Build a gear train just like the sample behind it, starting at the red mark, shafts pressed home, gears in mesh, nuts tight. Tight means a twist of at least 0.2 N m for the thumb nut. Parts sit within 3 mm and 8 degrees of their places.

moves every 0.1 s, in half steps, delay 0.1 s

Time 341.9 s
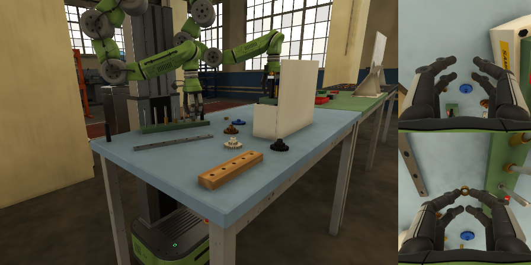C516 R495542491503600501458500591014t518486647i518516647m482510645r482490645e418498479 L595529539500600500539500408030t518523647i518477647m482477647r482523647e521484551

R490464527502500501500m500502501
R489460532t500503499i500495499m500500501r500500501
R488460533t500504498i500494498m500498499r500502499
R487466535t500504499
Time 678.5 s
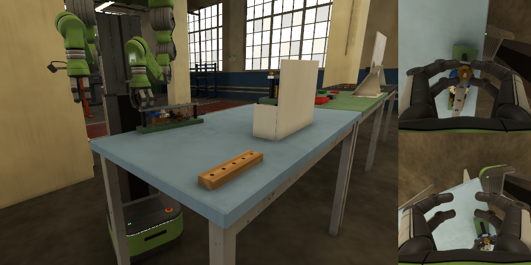C516 R397525450500600501460500592035t518474630i518525631m482525631r482475631e373485520 L438539491500600500427500568018t518517630i518483630m482483631r482518630e450505562

hold
hold
Lt500495500i500505500m500505500r500495500
hold
Li500505500m500505500
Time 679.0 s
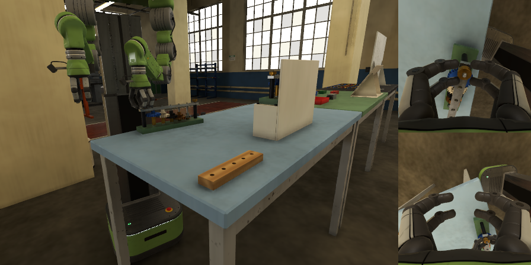C516 R397525450500600501460499592035t518474630i518525631m482525631r482475631e373485520 L438539491500600500426500568011t518514630i518486631m482486631r482515630e450505562

Lt500497500i500505500m500505500r500495500
Lt500497500i500505500m500505500r500495500
Lt500497500i500505500m500505500
Lt500496500i500505500m500505500r500495500
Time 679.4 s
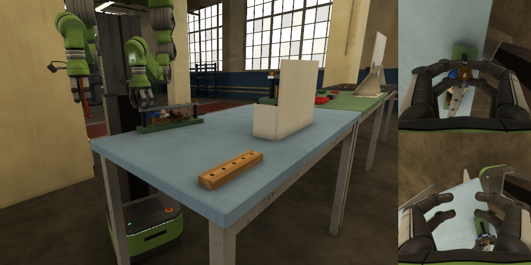C516 R397525450500600501460499592035t518474630i518525631m482525631r482475631e373485520 L438539491500600500426500568004t518510631i518491631m482491631r482510630e450504562

Lt500496500i500505500m500504500r500495500
Lt500496500
Lt500500499i500502499m500502498r500499499
L500500503498506499500t500497498i500506497m500506497r500495497
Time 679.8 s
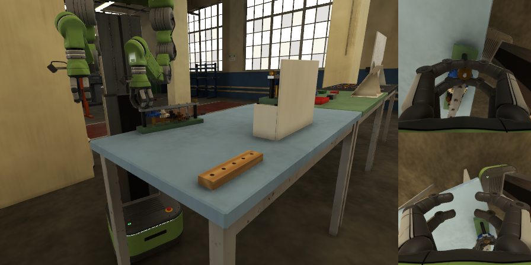C516 R397525450500600501460500592035t518474630i518525631m482525631r482475631e373485520 L438539491500600500426500568000t518507631i518494631m482493632r482507631e450504562

L500500503498516499500t500496497i500507496m500508496r500493496
L499498502500530500500t500496498r500494497
L499498502500542500500t500496498i500507496m500508496r500493497
L500498503500552500500t500495497i500508495m500508495r500492495
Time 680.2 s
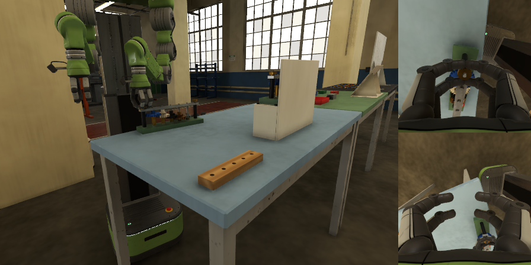C516 R397525450500600501460499592035t518474630i518525631m482525631r482475631e373485520 L438539491500600500442501581000t518507630i518495631m482495631r482507631e450504562

L500500503500560500500
L499500502500564500500
L499498502500564500500
L499498502500564500500i500509495m500509495r500491495
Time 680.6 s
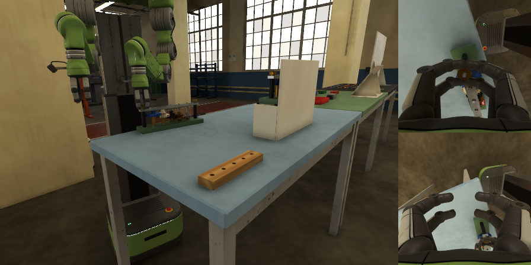C516 R397525450500600501460500592035t518474630i518525631m482525631r482475631e373485520 L438539492500600499484501599000t518506630i518495630m482495631r482507631e450503563

L500498500500564500500t500495496i500510494m500510494r500490494
L499500502500564500500t500494496i500510493m500511493r500489493
L500500503500564500500
L500500503500564500500t500496498i500508496m500507496r500491496
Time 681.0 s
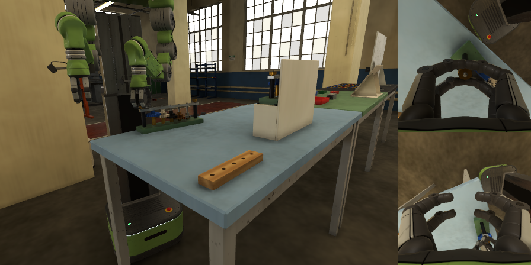C516 R397525450500600501460499592035t518474630i518525631m482525631r482475631e373485520 L438539491500600500532500595000t518506630i518495630m482496631r482507631e450501564

L500498503500564500500t500496497i500508495m500508495r500491495
L500498503500564500500m500507495
L499500502500564500500m500508495
L499500502500562500500t500495497i500509495r500490495
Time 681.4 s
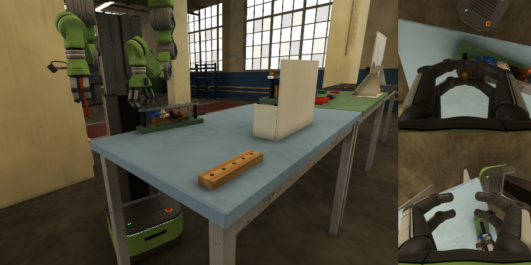C516 R397525450500600501460499592035t518474630i518525631m482525631r482475631e373485520 L438539491500600500572500569000t518506630i518496631m482496631r482507631e450499564

L500498503498556499500i500510494m500510494r500489494
L500498503498548499500i500509495m500509495r500490495
L500500503500536500500i500508495m500508495r500491495
L502500501500524500500
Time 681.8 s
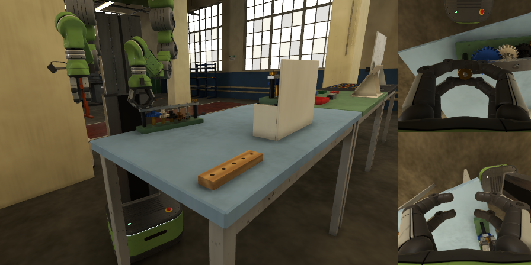C516 R397525450500600501460500592035t518474630i518525631m482525631r482475631e373485520 L438539491500600500592500539000t518506630i518495631m482496631r482507631e450498565

hold
L500498503500502500500
Li500509495m500509494r500490494
Li500508495m500508495r500491495
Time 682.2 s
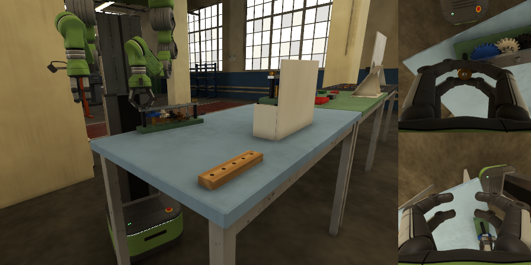C516 R397525450500600501460499592035t518474630i518525631m482525631r482475631e373485520 L438539491500600500594500535000t518506630i518495631m482496631r482507631e451497565

L499500502500506500500
L499500502500518500500
L499498502500520500500
L500500503500512500500
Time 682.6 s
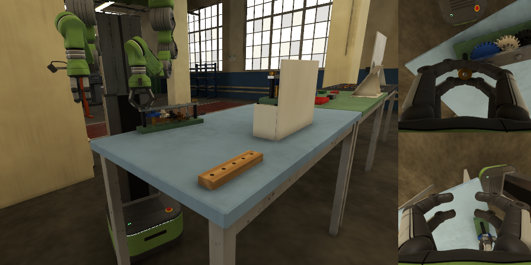C516 R397525450500600501460500592035t518474630i518525631m482525631r482475631e373485520 L438539491500600500597500526000t518506630i518495631m482496631r482507631e450497565

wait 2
Lm500507495
Lt500499498i500503497m500503496r500496496
Lt500506500i500494499m500494498r500504498
Lt500510501i500488500m500488500r500510500
Lt500511501i500487501m500487501r500511501
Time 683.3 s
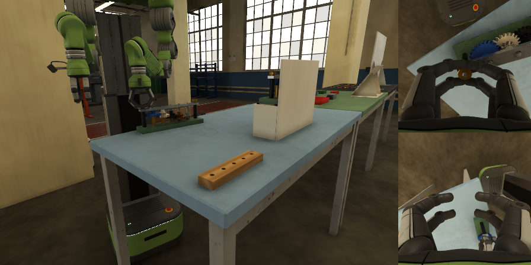C516 R397525450500600501460499592035t518474630i518525631m482525631r482475631e373485520 L438540491500600500597500524000t518509630i518494629m482494629r482507629e451497565

Li500488501m500489501r500509501
Lt500502500i500495500m500496500r500504500
Li500499500r500501500
L500498500500502500500
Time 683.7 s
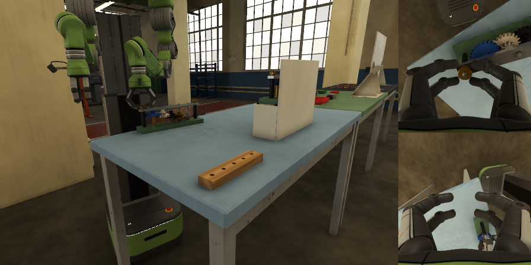C516 R397525450500600501460500592035t518474630i518525631m482525631r482475631e373485520 L438540491500600500597500524020t518517631i518482631m482482631r482517631e451497565

L500498500500514500500
L500498503500526500500t500503500i500498500m500498500r500502500
L500498503500534500500m500497500r500503500
L500500503500536500500m500498500r500502500
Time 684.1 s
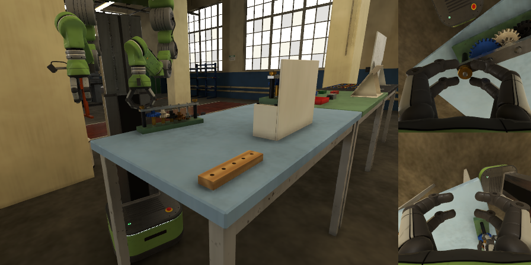C516 R397525450500600501460499592035t518474630i518525631m482525631r482475631e373485520 L438539491500600500600500508022t518519631i518481631m482481631r482519631e451496565

L500500503500536500500t500506500i500494500m500493500r500507500
L500498503498536499500t500506500i500494500
L500498500498534499500
L498498499500532500500
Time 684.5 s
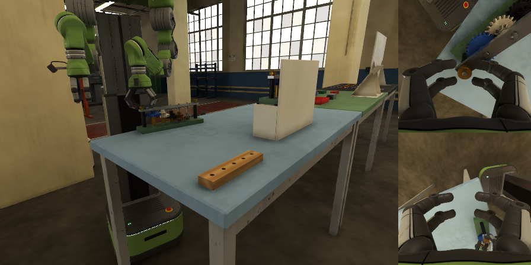C516 R397525450500600501460499592035t518474630i518525631m482525631r482475631e373485520 L438539491500600500598500481033t518525631i518476631m482475631r482525631e451495565

L496500495500530500500
L495500489500524500500
L494498488500518500500
L494498488499514502500
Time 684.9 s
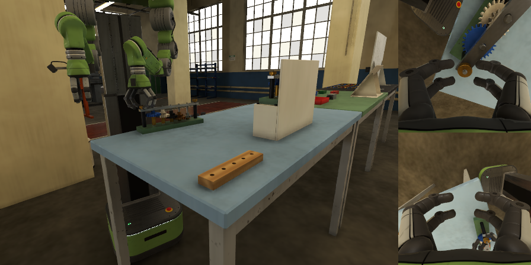C516 R397525450500600501460500592035t518474630i518525631m482525631r482475631e373485520 L438539489500600500594500465035t518526631i518475631m482475631r482525631e450494563

L495500494499510502500
L495498496
L498498499500502500500
hold
